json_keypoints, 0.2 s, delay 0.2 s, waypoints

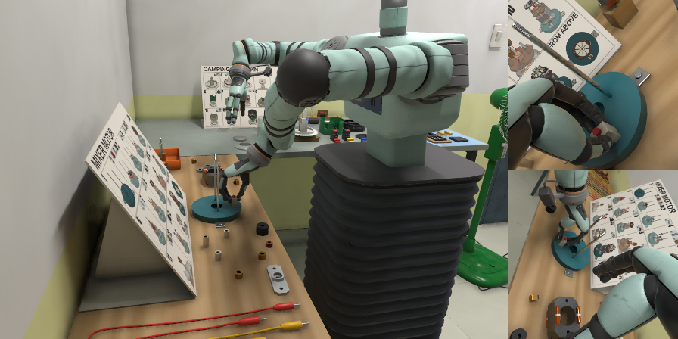R 401 -185 195, 0 0 -100, 47 88 0, 81, tips 13 -10 103, 18 89 104, 3 90 105. L 443 37 38, 2 -2 -100, -100 5 -2, 9, tips 13 -30 104, 19 -53 105, 5 -52 105. Base. Camera 587 891 452, -21 -91 -36, -98 21 4
{"right": {"points": [401.1, -184.4, 315.5, 376.9, -229.0, 195.7, 424.4, -140.3, 195.3], "thumb": [12.7, -10.3, 103.3], "index": [17.8, 89.0, 104.3], "middle": [3.4, 89.5, 105.2]}, "left": {"points": [440.9, 38.9, 157.9, 428.1, 37.4, 37.7, 457.4, 36.0, 38.2], "thumb": [12.9, -30.4, 103.5], "index": [19.4, -52.6, 104.8], "middle": [5.1, -51.9, 104.7]}, "base": [0.0, 0.0, 0.000]}

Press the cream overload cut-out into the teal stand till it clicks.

{"right": {"points": [401.3, -184.9, 315.2, 377.3, -229.4, 195.4, 424.7, -140.7, 195.1], "thumb": [12.6, -10.2, 103.3], "middle": [3.4, 89.4, 105.3]}, "left": {"points": [440.9, 39.1, 147.6, 432.8, 37.5, 27.5, 452.8, 36.5, 27.8], "thumb": [14.3, -42.0, 99.3], "index": [18.6, -46.1, 102.7], "middle": [4.6, -46.1, 102.4]}}
